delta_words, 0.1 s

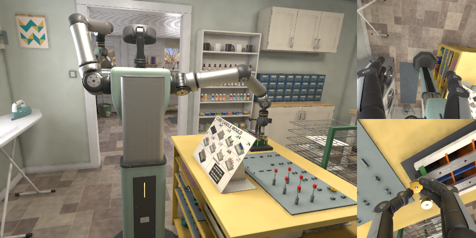R 578 487 1385, 1 100 3, 18 -3 98, 13, tips 0 -15 143, 23 14 145, 0 15 146, -23 78 145. L -541 70 1552, 0 100 0, 97 0 24, 126, tips 0 76 145, 23 -74 147, 0 -74 147, -23 -74 147. Base. Camera 1432, 1 26 96, 100 -3 0

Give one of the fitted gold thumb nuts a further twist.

R left 3 cw 5 close 13t500509496i500495498m500490497r500500500 L left 1 down 1 tipaway 0 B500500500
